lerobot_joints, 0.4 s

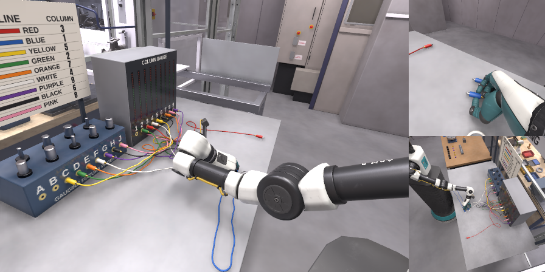R joints 46 -8 35 -48 -100 158, 561 -295 -4, 32 -39 -87, -78 -63 0, 4, tips 18 33 107, 18 61 107, 6 43 74, -10 40 66, -21 39 60. Torso joints 370. Base. Camera 136 256 515, 61 -62 -48, -68 -73 8
{"j1.pos": 46.0, "j2.pos": -8.0, "j3.pos": 35.3, "j4.pos": -47.8, "j5.pos": -99.8, "j6.pos": 158.0, "grip.pos": 4, "thumb_x.pos": 18.3, "thumb_y.pos": 33.3, "thumb_z.pos": 106.5, "index_x.pos": 18.0, "index_y.pos": 60.7, "index_z.pos": 107.5, "middle_x.pos": 6.4, "middle_y.pos": 43.4, "middle_z.pos": 74.0, "ring_x.pos": -9.6, "ring_y.pos": 40.4, "ring_z.pos": 65.6, "little_x.pos": -21.1, "little_y.pos": 38.8, "little_z.pos": 59.8, "t1.pos": 370.0, "forward.pos": 0.0, "left.pos": 0.0, "turn_left.pos": 0.0}

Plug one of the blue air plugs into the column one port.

{"j1.pos": 45.7, "j2.pos": -8.0, "j3.pos": 36.0, "j4.pos": -48.0, "j5.pos": -100.2, "j6.pos": 157.5, "grip.pos": 0, "thumb_x.pos": 18.0, "thumb_y.pos": 36.4, "thumb_z.pos": 104.6, "index_x.pos": 19.2, "index_y.pos": 54.7, "index_z.pos": 105.9, "middle_x.pos": 6.4, "middle_y.pos": 43.4, "middle_z.pos": 73.0, "ring_x.pos": -9.6, "ring_y.pos": 40.5, "ring_z.pos": 65.6, "little_x.pos": -21.1, "little_y.pos": 38.8, "little_z.pos": 58.8, "t1.pos": 369.9, "forward.pos": 0.1, "left.pos": -0.1, "turn_left.pos": 0.0}
